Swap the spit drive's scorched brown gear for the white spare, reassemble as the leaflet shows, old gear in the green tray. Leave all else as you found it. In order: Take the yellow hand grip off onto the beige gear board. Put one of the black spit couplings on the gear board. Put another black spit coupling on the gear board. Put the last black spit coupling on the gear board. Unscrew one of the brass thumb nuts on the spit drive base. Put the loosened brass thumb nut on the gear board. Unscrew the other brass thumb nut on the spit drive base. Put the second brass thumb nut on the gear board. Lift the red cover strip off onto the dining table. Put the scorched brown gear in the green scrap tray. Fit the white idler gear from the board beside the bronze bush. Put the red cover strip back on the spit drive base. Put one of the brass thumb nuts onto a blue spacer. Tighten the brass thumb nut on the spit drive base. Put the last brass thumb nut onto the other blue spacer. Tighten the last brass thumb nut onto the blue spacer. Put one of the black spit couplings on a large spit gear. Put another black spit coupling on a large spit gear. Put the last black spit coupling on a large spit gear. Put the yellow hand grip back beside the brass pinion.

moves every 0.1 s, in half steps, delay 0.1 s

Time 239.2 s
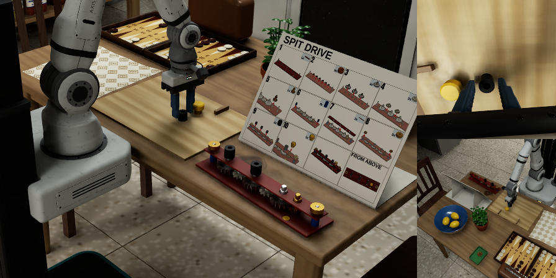C530 R490726666500600500424500435038e450588639

hold
hold
R500500500500498500477
R500500500
hold
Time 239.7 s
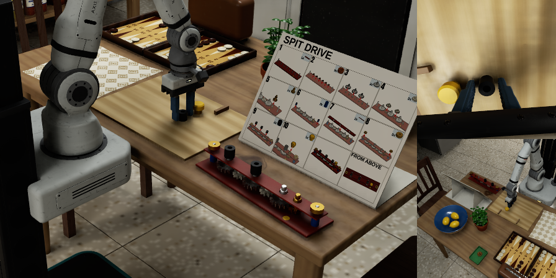C530 R490727666500600500424500434029e452588640

hold
hold
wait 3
R500488500
R504474493
R524462463
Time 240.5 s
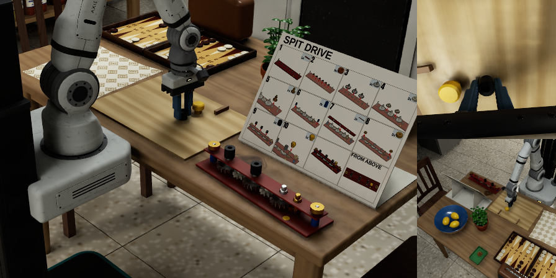C530 R491725666500600500425500434025e450588639

R546458429
R562462404
R567468390499502502500
R569472385
R570476383
